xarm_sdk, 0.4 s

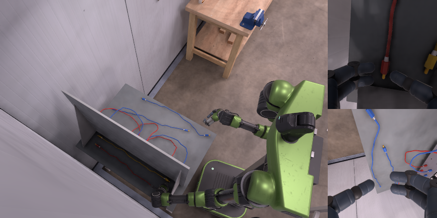R 358 -255 1064, 57 13 -81, 15 95 26, 24, tips 0 -21 130, 12 20 130, -12 20 131. L 481 296 877, 0 0 -100, -11 -99 0, 24, tips 0 21 129, 12 -20 130, -12 -20 131. Base. Camera 358 462 2692, 17 -38 -91, -94 -35 -3
right.set_servo_cartesian([357.7, -255.1, 1063.6, 162.5, 31.8, 161.4])
right.set_gripper_position(163)
right.move_thumb(0.0, -21.2, 129.8)
right.move_index(11.5, 20.1, 130.5)
right.move_middle(-11.5, 19.9, 131.0)
left.set_servo_cartesian([480.6, 295.6, 876.7, -179.9, -0.3, -6.1])
left.set_gripper_position(162)
left.move_thumb(0.0, 20.9, 129.2)
left.move_index(11.5, -20.2, 130.4)
left.move_middle(-11.5, -20.1, 130.5)
base.move(0.0, 0.0, 0.0)

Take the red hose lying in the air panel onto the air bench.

right.set_servo_cartesian([357.6, -255.2, 1063.6, 162.4, 31.9, 161.3])
right.set_gripper_position(165)
right.move_thumb(0.0, -21.7, 129.8)
right.move_index(11.5, 20.5, 130.4)
right.move_middle(-11.5, 19.7, 131.0)
left.set_servo_cartesian([480.6, 293.0, 872.0, -180.7, 0.2, -3.9])
left.set_gripper_position(163)
left.move_thumb(0.0, 20.9, 129.3)
left.move_index(11.5, -20.2, 130.3)
left.move_middle(-11.5, -21.0, 130.4)
base.move(0.1, 0.1, 0.0)
